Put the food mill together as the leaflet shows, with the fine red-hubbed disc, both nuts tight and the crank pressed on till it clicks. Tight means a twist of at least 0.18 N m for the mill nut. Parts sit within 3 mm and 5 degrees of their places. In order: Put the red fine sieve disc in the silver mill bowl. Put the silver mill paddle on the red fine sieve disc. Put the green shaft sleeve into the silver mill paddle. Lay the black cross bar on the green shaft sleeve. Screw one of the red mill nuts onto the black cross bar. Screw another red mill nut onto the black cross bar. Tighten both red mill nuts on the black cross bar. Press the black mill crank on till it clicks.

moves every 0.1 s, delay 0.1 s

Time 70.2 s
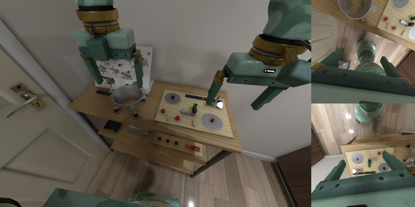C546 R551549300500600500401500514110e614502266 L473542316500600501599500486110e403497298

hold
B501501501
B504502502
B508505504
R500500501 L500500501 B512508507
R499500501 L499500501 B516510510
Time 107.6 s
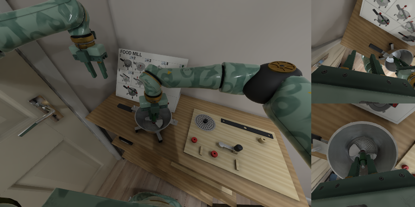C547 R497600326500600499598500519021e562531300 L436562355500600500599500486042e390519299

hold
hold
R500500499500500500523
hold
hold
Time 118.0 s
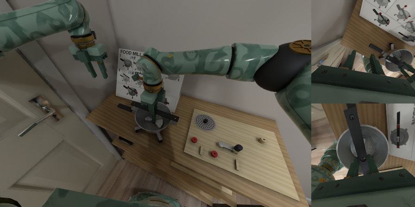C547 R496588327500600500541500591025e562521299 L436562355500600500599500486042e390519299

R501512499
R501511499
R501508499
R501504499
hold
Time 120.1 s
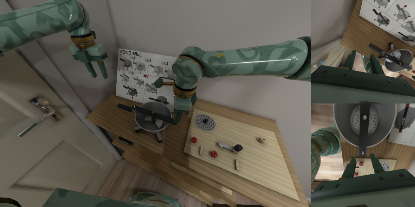C547 R523583315499600501511499599043e588516292 L436562355500600500599500486042e390519299

R540525481499486499500
R534535484499489499500
R526540488500492500500
R519536491500494500500
R513526493500496500500
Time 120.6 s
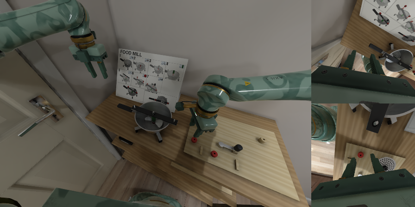C547 R541599307500600500490500600043e605522284 L436562355500600500599500486042e390519299

R507514496500497499500
R503505498
R500501499500500500500
hold
hold
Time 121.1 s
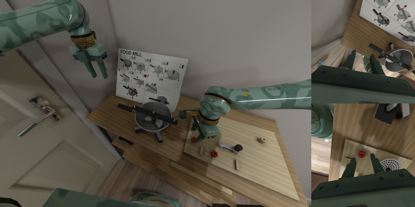C547 R543605305500600500487500599043e607526283 L436562355500600500599500486042e390519299

hold
R501504498
R501510497
R501517496
R501520497
R501517498
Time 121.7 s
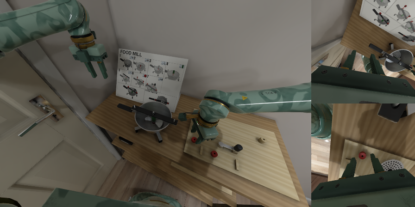C546 R543609305500600500487500599043e607529283 L436562355500600500599500486042e390519299

R500511499
R500505499
hold
hold
R500500500499500500460
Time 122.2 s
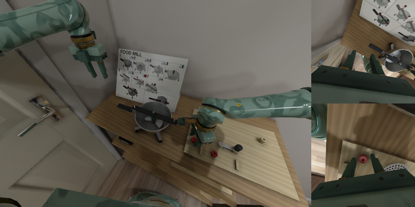C547 R544614304500600500487500599043e607532283 L436562355500600500599500486042e390519299

R500500500499500500460
R500500499500500500462
R500499499
R500498499
R499491500
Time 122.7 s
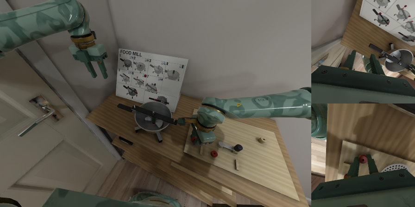C546 R544614304500600500487500599025e607532283 L436562355500600500599500486042e390519299

R497481501500499500500
R491466505500496500500
R485455508500493500500
R479450511500490500500
R475451513500488500500
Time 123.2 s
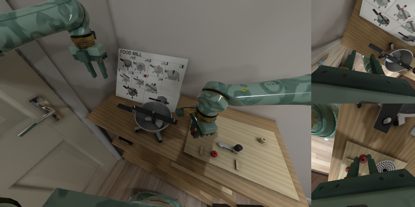C546 R539599307500600500480500598025e605524284 L436562355500600500599501486042e390519299

R469457516499485500500
R464467518499483500500
R461481519500482500500
R460493520501481500500
R460499520501480501500
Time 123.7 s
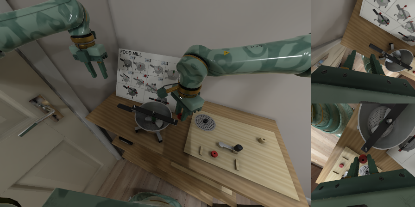C547 R522582316501600499453501588025e590513290 L436562355500600500599501486042e390519299

R460500520501480501500
R460500520501481501500
R460500520501481500500
R461501520501480500500
R461501520501480500500
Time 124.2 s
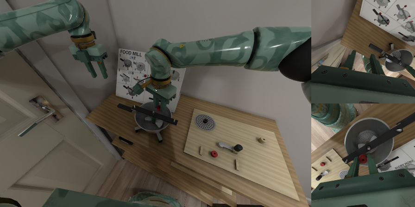C547 R501582326501600499425501566025e567514297 L436562355499600500599501486042e390519299

R461501520501480501500
R460500521501481501500
R461500521501481500500
R464500519501482500500
R475500513501487500500
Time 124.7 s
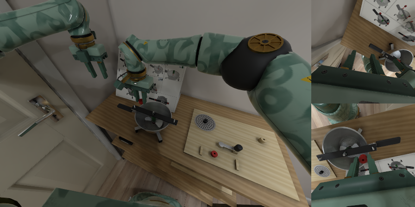C547 R480582337501600498407501536025e541518297 L436562355500600500599501486042e390519299

R487500506501493500500
R492501502501494500500e493521500
R495501502e498535503
R499502504500500500500e499529502
R502501503500502500500e502513500
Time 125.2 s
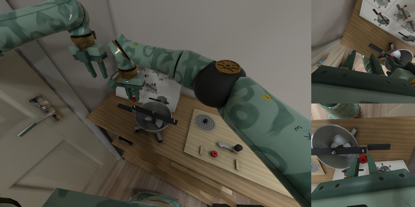C547 R474582340500600499403500524025e530528295 L436562355500600500599500486042e390519299

hold
hold
hold
hold
hold
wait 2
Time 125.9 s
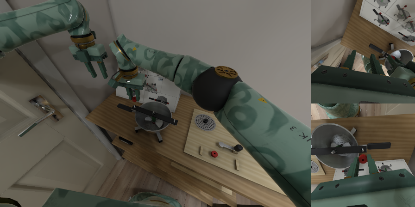C547 R474582340500600499403500525025e530532295 L436562355500600500599500486042e390519299

R497501495
R495504491
R495509491501499500500
R498512495
R499511497
R500509499
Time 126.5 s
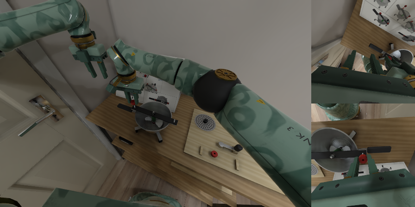C546 R472585338500600500403500524025e531534296 L436562355500600500599500486042e390519299

R500508499
R500508499
hold
R500501499
hold
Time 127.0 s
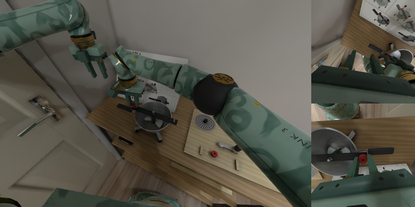C547 R472589337500600500403500524025e531536296 L436562355500600500599500486042e390519299

hold
hold
R500500499500500500517
hold
hold
R500499500
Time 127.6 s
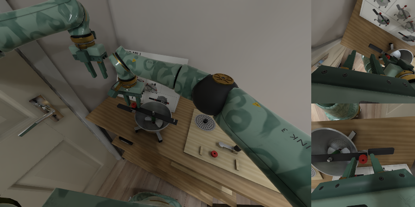C547 R472589337500600500403500524042e531536296 L436562355500600500599500486042e390519299

R500495500 L500499499500488500500
R500488499 L500499499500466500500
R509481495 L501499499500449500500
R523477488 L501500499499443500500
R537482481 L501500500499455500500
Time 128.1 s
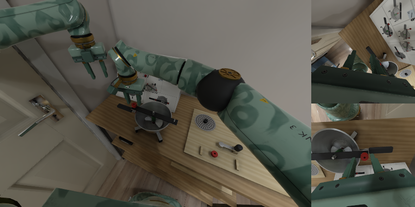C546 R475584336500600500403500524042e534533297 L436562355499600500593500537042e391516299

R545492476e560501510 L501499500500477500500
R548501473e559507506
R549504472e557508501
R550503473e556506496
R550503473e554506492
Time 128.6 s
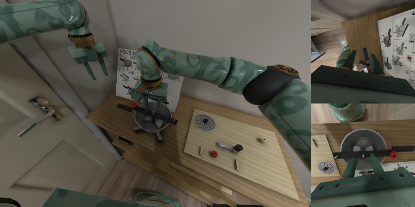C547 R498581323500600501403500524042e563533300 L436562355499600500577500563042e391513298

R550503473e552505488
R550503472e551505484
R549504472
R549507473
R548513474
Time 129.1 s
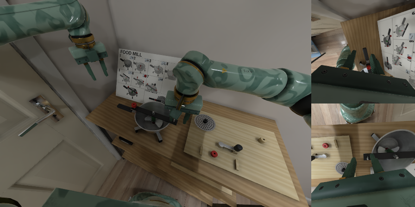C546 R524584310500600501403500524042e591537294 L436562355499600500578500563042e391513298

R547519475
R545524475
R544527476e539517464
R542528476499500500500
R541527477
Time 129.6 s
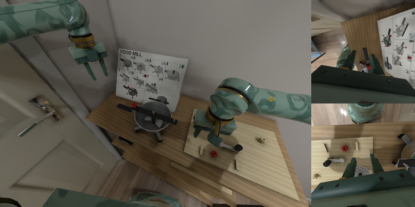C546 R547595297500600501403500524042e614542277 L436562355499600500578500563042e391513298

R534523481
R524516486
R514509492
hold
hold
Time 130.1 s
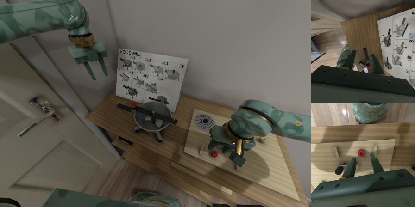C546 R560604290500600500403500524042e626546260 L436561355499600500578500563042e391513298

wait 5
R500500499 L500499499
hold
hold
hold
R501504498
R502510497
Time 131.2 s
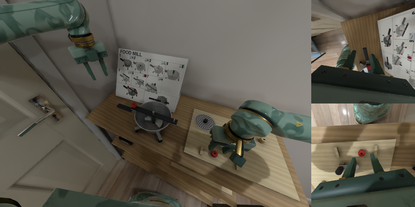C547 R560604290500600500403500524042e626546260 L436561355499600500578500563042e391513298

R503517496499499500500
R502522496
R501518498500500500500
R500512499
R500505499
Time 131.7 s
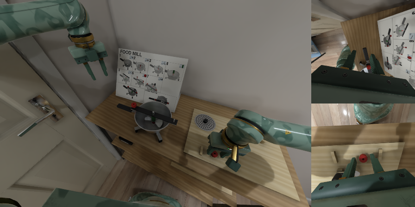C547 R561613289500600499403500524042e626549259 L436561355499600500578501563042e391513298

hold
hold
hold
R500499500500500500460
R500499500500500500460
R500500500500500500460
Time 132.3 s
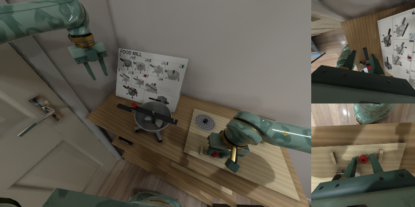C547 R561614289500600499403500524026e626550259 L436561355499600500578500563042e391513298

hold
R499495500 L503501498
R498488501 L508503495
R492478505500498500500 L516506491
R482469513500495500500 L526510487
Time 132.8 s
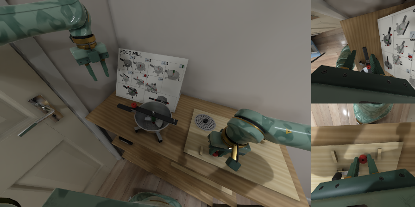C547 R561611289500600500403500524024e626549259 L438562353499600500578500563042e391513298

R472465520500492500500 L535514483
R466465524500491500500 L539517481
R463467526500490500500 L540518480
R462468527500490501500 L541518480
R462469527500490501500 L539518481500499499500
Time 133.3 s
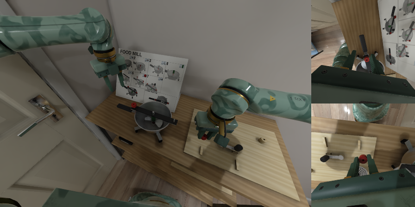C547 R545593300501600499400501508024e615541276 L457571345499600501578500563042e397513302

R461471528501490501500 L536520483
R460477528501489500500e460486527 L529519486
R459485529501489500500 L520514490499500499500
R464493525501491500500 L510508495
R474498519501493501500 L504503498500500499500
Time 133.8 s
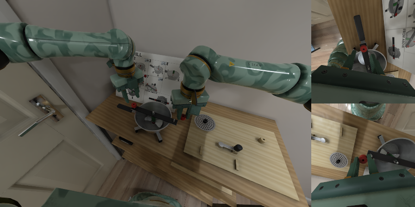C547 R524582315500600499401500490024e594533292 L473580338500600500577500564042e406515308

R486499511501496501500
R495500504
hold
hold
hold
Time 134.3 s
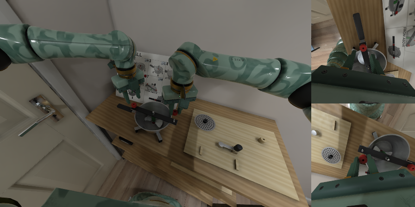C547 R519582319500600500401500485024e586532295 L473580338500600500577500564042e407515309

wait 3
R501502495 L499505501
R501505491 L498512502
R501510491 L497520502
R501513495 L497524502
R500512498499500499500 L498521501
